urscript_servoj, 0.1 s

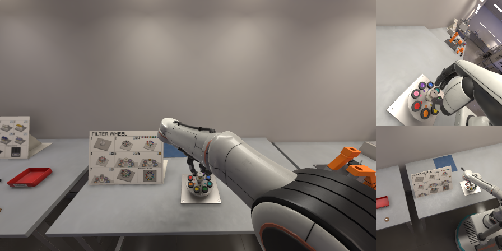R joints -29 0 108 -69 108 82, 483 80 133, -1 -1 -100, 14 -99 1, 39, tips 21 36 176, 33 96 178, 9 96 178, -14 57 94, -30 55 85. Torso joints 384. Base. Camera 32 155 629, 88 -2 -47, -3 -100 0
servoj([-0.4990, -0.0079, 1.8807, -1.1996, 1.8810, 1.4292])
rq_move(183)
set_thumb([0.021, 0.036, 0.176])
set_index([0.033, 0.096, 0.178])
set_middle([0.009, 0.096, 0.178])
set_ring([-0.014, 0.057, 0.094])
set_little([-0.030, 0.055, 0.085])
set_torso([0.384])
set_base([0.000, 0.000, 0.0000])

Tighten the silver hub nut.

servoj([-0.4930, -0.0655, 1.8794, -1.2229, 1.8860, 1.3287])
set_index([0.034, 0.096, 0.178])
set_middle([0.009, 0.097, 0.178])
